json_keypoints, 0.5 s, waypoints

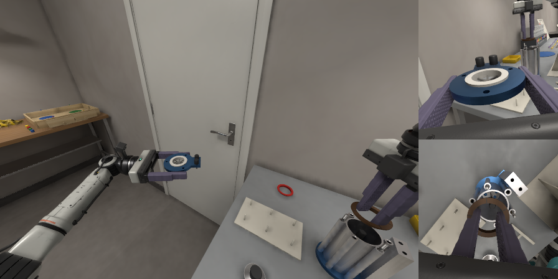R 352 -392 225, 0 0 -100, -100 3 0, 26. L 561 65 217, -1 -100 0, -100 1 0, 100. Base. Camera 161 -4 537, 87 -4 -48, -4 -100 0
{"right": {"points": [351.5, -391.5, 345.2, 374.5, -392.9, 225.2, 328.7, -391.3, 225.1]}, "left": {"points": [562.7, 185.2, 216.6, 500.9, 66.0, 216.7, 621.3, 64.4, 216.5]}, "base": [0.0, 0.0, 0.000]}

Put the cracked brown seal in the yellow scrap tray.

{"right": {"points": [336.3, -403.1, 345.1, 361.4, -405.1, 225.2, 311.9, -402.1, 225.0]}, "left": {"points": [564.0, 178.5, 216.9, 506.1, 59.8, 217.1, 616.6, 57.3, 216.7]}, "base": [1.6, 0.0, 0.022]}
